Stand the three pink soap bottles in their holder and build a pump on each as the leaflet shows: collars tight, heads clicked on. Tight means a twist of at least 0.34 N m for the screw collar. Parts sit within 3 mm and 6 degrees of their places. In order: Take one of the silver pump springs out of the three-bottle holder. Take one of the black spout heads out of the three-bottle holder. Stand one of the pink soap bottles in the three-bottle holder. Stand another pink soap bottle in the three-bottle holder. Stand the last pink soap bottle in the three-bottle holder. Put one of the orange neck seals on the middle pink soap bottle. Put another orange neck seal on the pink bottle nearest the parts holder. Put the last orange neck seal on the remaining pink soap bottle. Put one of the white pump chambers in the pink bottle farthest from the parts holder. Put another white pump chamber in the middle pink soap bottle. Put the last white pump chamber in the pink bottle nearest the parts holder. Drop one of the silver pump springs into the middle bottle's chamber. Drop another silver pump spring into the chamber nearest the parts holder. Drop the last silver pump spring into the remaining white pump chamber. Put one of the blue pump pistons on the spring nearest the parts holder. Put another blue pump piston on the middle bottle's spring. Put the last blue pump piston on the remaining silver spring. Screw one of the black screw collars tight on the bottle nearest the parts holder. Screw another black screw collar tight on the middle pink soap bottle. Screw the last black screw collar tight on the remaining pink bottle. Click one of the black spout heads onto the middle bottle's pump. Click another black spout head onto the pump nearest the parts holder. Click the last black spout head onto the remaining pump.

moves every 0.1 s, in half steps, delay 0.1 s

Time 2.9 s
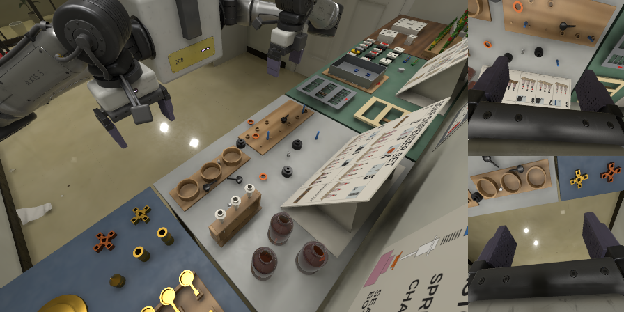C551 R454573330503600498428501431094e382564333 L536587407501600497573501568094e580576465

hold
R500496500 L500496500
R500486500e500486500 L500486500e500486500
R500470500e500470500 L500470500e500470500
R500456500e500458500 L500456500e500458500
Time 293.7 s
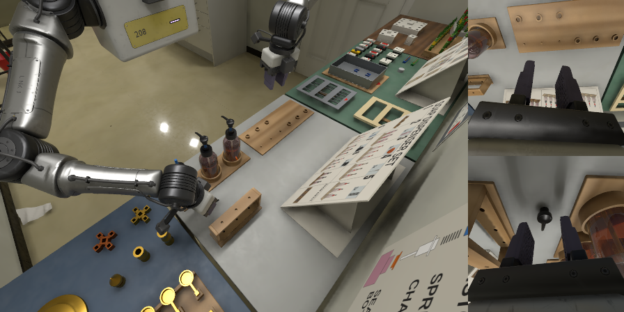C551 R477642322514597519417501556039e390584320 L530599404494600502588504547032e568539471

hold
hold
R500514502500498500500
R502528506
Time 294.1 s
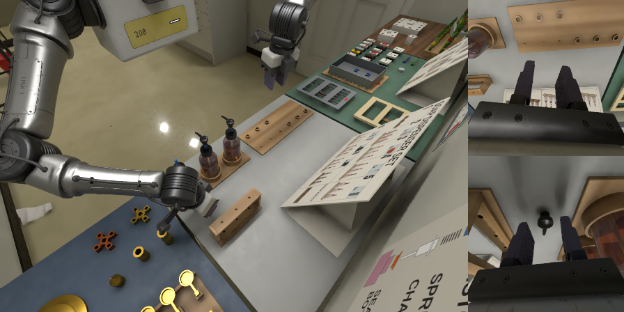C551 R477643322514597518418501557039e390585320 L530599403494600502588504547032e568539471

R502528508
R502520504
R500512502
hold
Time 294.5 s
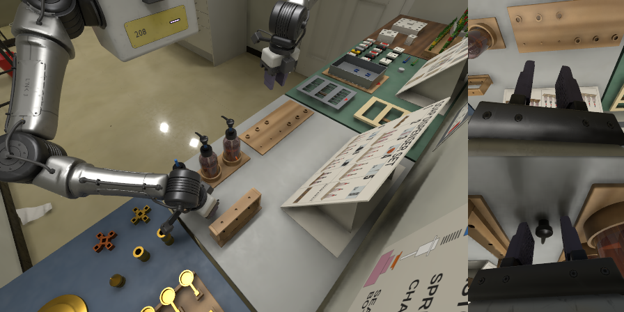C551 R478648323514597518418501557039e391587321 L530599404494600502588504547032e568539471

R500500500
R500500500500500498461
hold
hold
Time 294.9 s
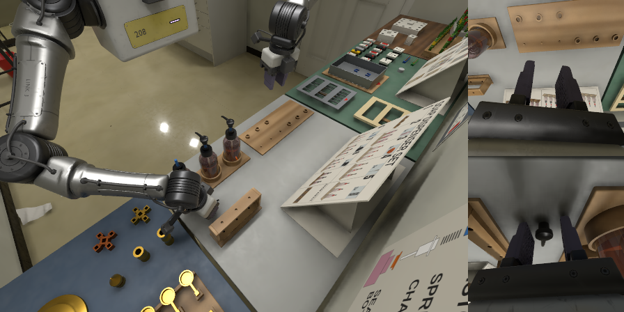C551 R478649323515597518418502557039e391587321 L530599403494600502588504547032e568539471

hold
hold
hold
hold
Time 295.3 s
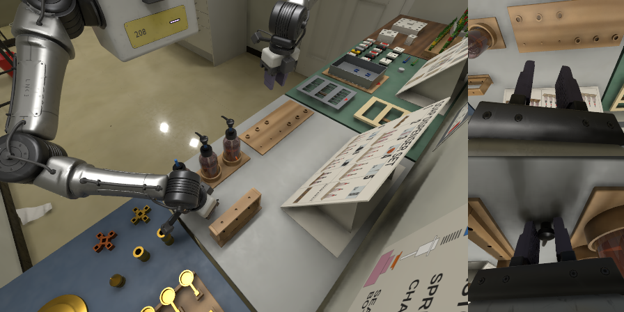C551 R478648323515597518418502557022e391587321 L530599403494600502588504547032e568539471

hold
hold
hold
R500476498e500484492
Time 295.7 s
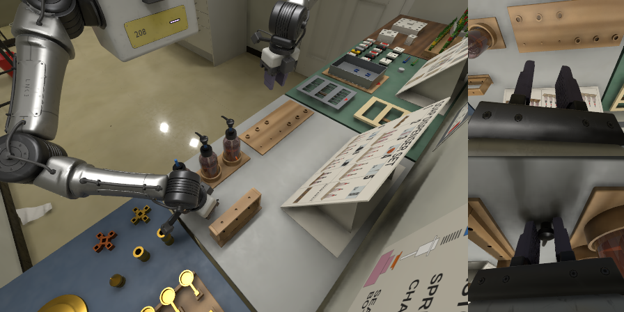C551 R478648323515597518418502557022e391587321 L530599403494600502588504547032e568539471

R500450498
R498428496
R498418500
R500412502
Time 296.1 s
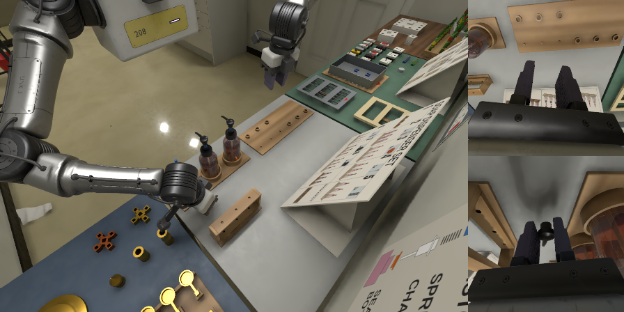C551 R477635323515597518418502557022e389581318 L530599403494600502588504547032e568539471

R500414502500496502500
R496420506500480502500
R490428510500462500500
R486434514500446500500e506462486
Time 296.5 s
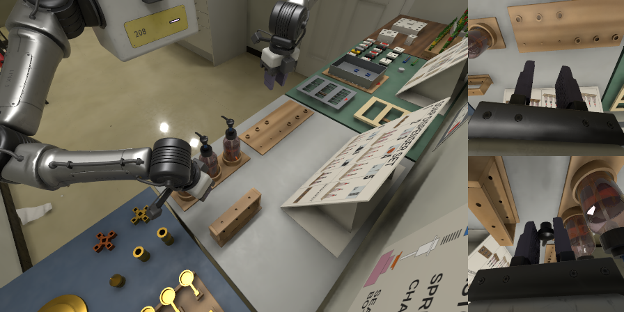C551 R477619324513597519413502549022e388574315 L530599403494600502588504547032e568539471

R482438516500436502500
R482442518500430502500
R480444520502428500500
R480442518502428500500
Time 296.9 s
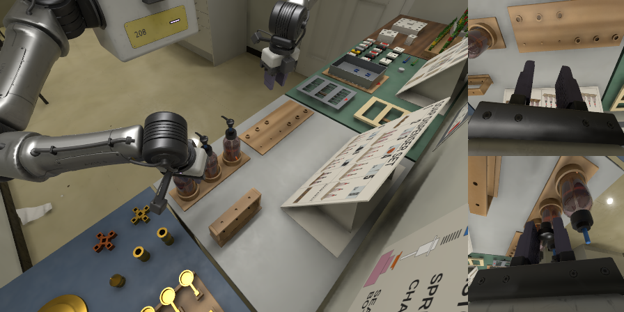C551 R472605328501597523400502496022e390567313 L530599403494600502588504547032e568539471

R476444516500428502500
R472456522500428502500
R466470530500430502500e500470494
R460488536500430500500e492466494
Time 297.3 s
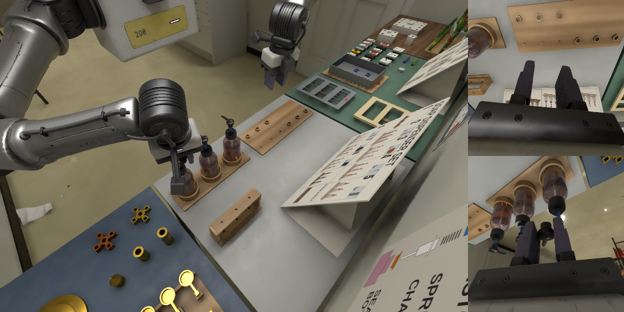C551 R466596332490597521412501452022e392562312 L530599403494600502588504547032e568539471

R462502534500432500500e492476496
R476518522500444500500e500486498
R490524510500460500500e504486498
R498520502500478500500e504490498
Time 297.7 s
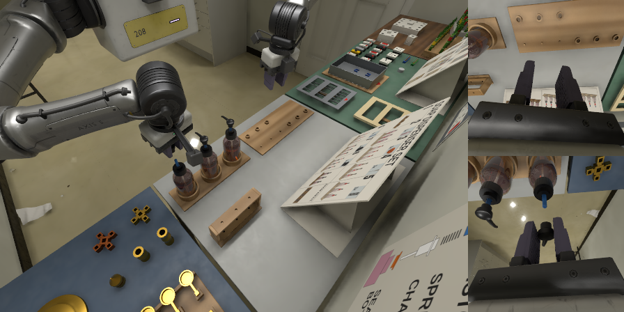C551 R459597337482597514443501418022e391557311 L529599404494600502588504547032e568539471

R498514498
R500512498
R500512500
R500512500500500500500
